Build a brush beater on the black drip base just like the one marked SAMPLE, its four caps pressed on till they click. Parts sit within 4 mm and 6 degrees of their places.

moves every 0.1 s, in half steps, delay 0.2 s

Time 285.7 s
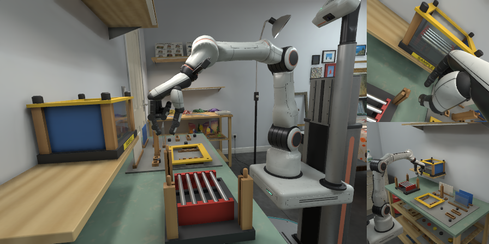C511 R481540404498600500400498500010t521544677i522589678m509562605r486557594l470555585e611480461

R483498594502514498500
R481498594502516498500
R481496594502516498500
R479496594502516498500
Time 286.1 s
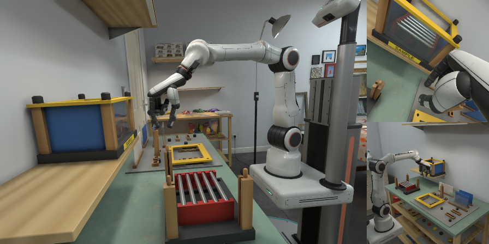C511 R477539425500600500400500508010t521544677i522589678m509562605r486557594l470555585e612480463

R479496592504516498500
R475498590502514500500
R471502590502514500500
R469504591502516498500
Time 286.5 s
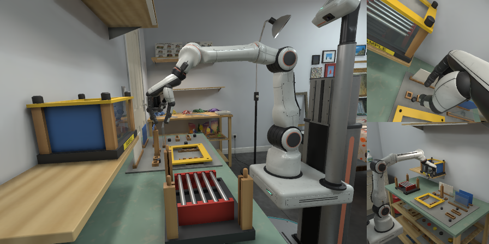C511 R471539445502600500402502520010t521544677i522589678m509562605r486557594l470555585e609480464

R468508589502516498500
R472512580502512500500
R479516568
R486518549502502502500
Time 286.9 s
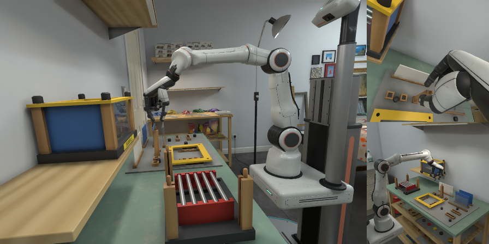C511 R464540464504600500405503530010t521544677i522589678m509562605r486557594l470555585e602481465

R492522529
R499518516
hold
hold
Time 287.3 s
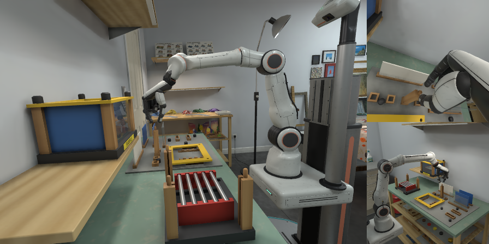C511 R461545474503600500405503531010t521544677i522589678m509562605r486557594l470555585e599482466

hold
hold
hold
hold
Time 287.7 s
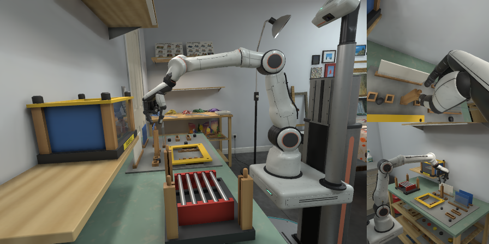C511 R461545474503600501405503532010t521544677i522589678m509562605r486557594l470555585e600482466

hold
R502500498
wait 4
R502502500
R502506500
R502508502
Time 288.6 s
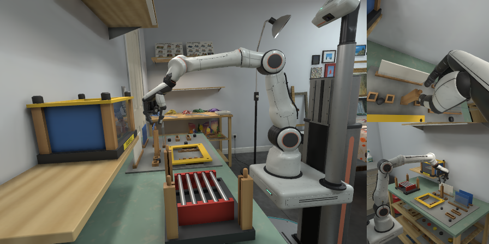C511 R461546474503600501405502532010t521544677i522589678m509562605r486557594l470555585e600482466

R502510502
R502510500
R502510500
R502510500
